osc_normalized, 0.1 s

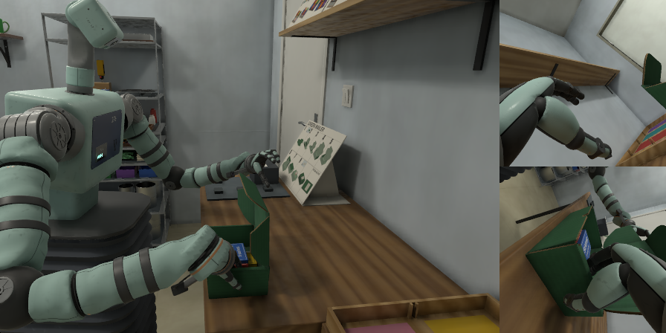R 465 -248 848, 44 25 -86, -14 97 21, 30, tips 13 17 104, 18 58 105, 4 62 105. L 551 63 994, 41 -84 -36, -20 30 -93, 75, tips 12 4 104, 18 -83 105, 3 -83 105. Camera 490 -896 1276, 0 96 -27, 100 1 2

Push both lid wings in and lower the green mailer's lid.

[0.000, 0.000, 0.000, 0.000, 0.000, 0.000, 0.45, 0.000, 0.007, 0.000, 0.000, -0.009, 0.000, 0.000, -0.009, 0.000, 0.000, 0.000, 0.000, 0.000, 0.000, 0.000, -0.85, 0.000, 0.000, 0.000, 0.000, 0.000, 0.000, 0.000, 0.000, 0.000]
